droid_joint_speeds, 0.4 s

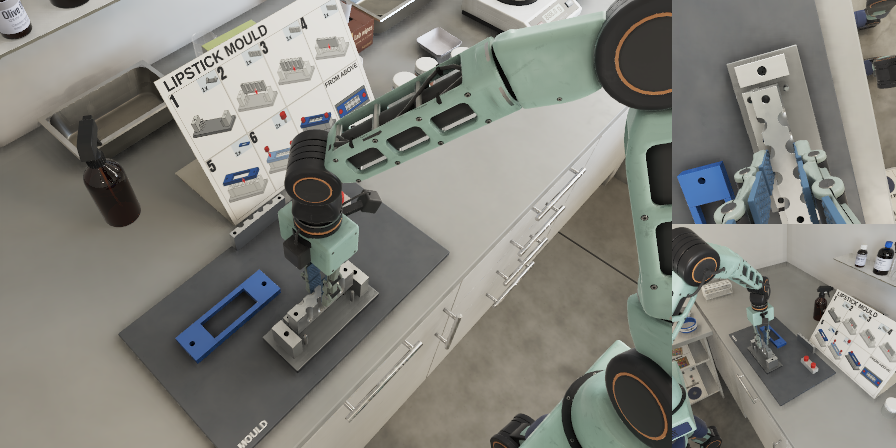R joints 20 31 48 111 -30 51 -51, 454 140 1015, 0 0 -100, -100 -7 0, 21. Torso joints 426. Base. Camera 118 411 1785, 43 -39 -81, -67 -75 0

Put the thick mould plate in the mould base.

[-0.01, 0.01, -0.01, 0.01, -0.01, -0.02, 0.01, 1.00, 0.000, 0.000, 0.000, 0.000]
